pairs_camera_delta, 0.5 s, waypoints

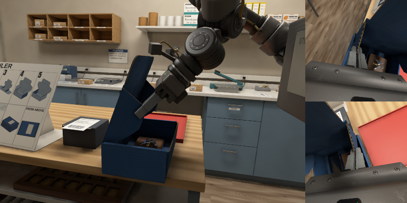R 15 -15 704, -67 66 34, 36 -11 93, 3. L -28 26 505, -70 68 22, 5 -26 96, 3. Base. Camera 298, 4 -98 -20

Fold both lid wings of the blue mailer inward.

R: position x=+5 y=+10 z=-1 rotation rx=-0.2 ry=-0.1 rz=+1.2 grip=+3 | L: position x=+5 y=+8 z=+1 rotation rx=+0.7 ry=-0.3 rz=+1.1 grip=+3 | base forward=+0 left=+0 turn_left=+0.0
